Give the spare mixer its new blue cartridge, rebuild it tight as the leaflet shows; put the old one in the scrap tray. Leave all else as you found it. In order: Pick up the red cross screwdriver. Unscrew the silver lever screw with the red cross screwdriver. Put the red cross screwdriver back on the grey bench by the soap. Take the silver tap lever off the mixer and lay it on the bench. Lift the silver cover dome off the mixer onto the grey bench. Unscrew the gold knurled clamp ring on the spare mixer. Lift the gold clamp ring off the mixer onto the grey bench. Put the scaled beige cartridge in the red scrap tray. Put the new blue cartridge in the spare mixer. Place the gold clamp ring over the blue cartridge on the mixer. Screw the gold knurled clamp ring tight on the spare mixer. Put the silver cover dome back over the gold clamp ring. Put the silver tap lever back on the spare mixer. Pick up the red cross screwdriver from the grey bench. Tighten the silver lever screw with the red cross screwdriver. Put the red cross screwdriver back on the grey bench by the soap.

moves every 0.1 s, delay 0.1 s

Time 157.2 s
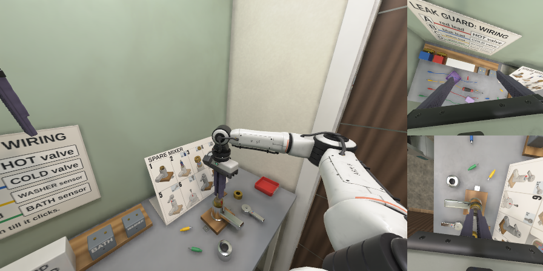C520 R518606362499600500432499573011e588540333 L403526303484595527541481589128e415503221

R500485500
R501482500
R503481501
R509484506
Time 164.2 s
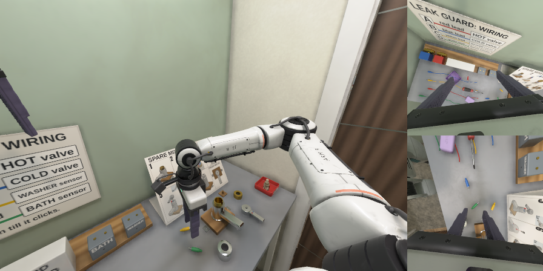C520 R490607326500600501456499590046e563530340 L403526303484595527541482589128e415503221

R460501468500503501500e450491500
R459503468500503501500e449493496
R460503468500503501500
R460502468499503501500
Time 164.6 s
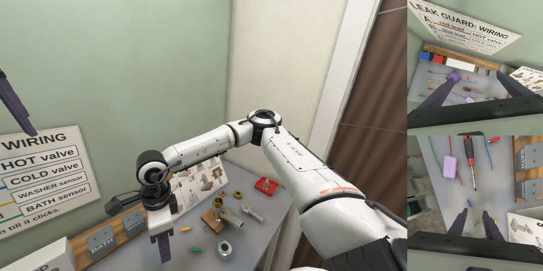C520 R473608311500600501460499592046e540525340 L403526303484595527541482589128e415503221

R459502468499503501500
R459503467500503501500
R460502467500503501500
R460502467500503501500e457499476
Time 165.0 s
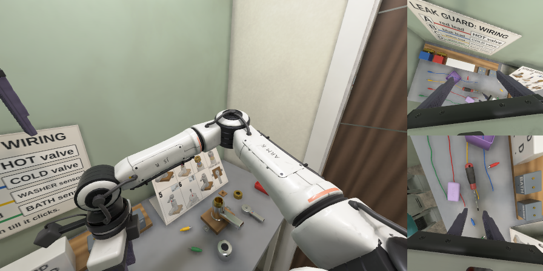C520 R452609295500600500465500594046e513525331 L403526303484595527541482589128e416503221

R460502468500503501500
R460501468500503501500
R460502468500503501500
R463502470500503501500
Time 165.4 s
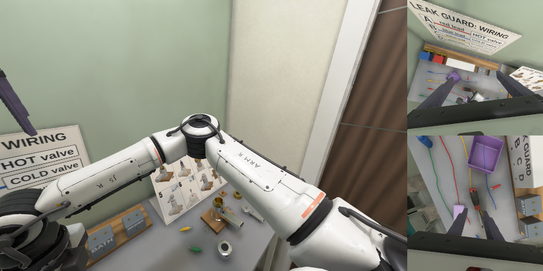C520 R435610280500600500470500595046e494527317 L403526303484595527541482589128e416503221

R468501473500502501500
R475500479500502501500
R483500487
R491500494
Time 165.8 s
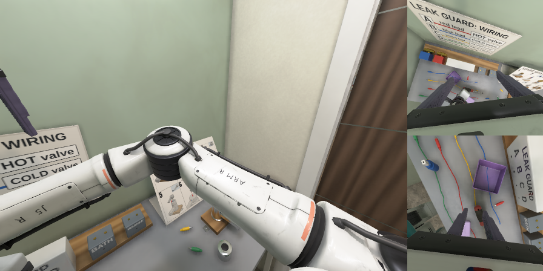C520 R422610269500600500474500596046e485530306 L403526303484595527541482589128e416503221

R497500498
hold
hold
B500500503
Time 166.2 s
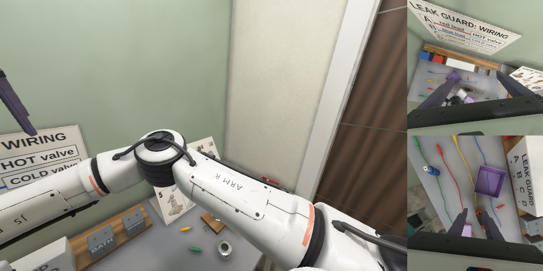C520 R420610268500600500474500596046e484530306 L403526303484595527541481589128e415503221

B500500514
B500500529
R499500499 L499500498 B500500543
B500500554
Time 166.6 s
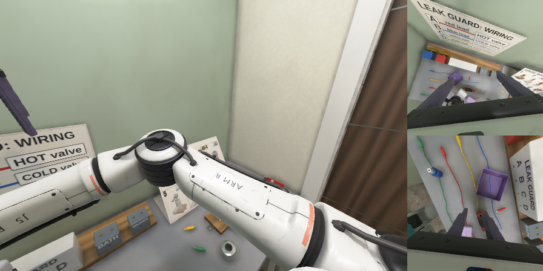C520 R420610268499600500474500596046e484530305 L403526303484595527541482589128e415503221

L499500499 B500500562
R500500499 B500500568
B500500570
B500500569
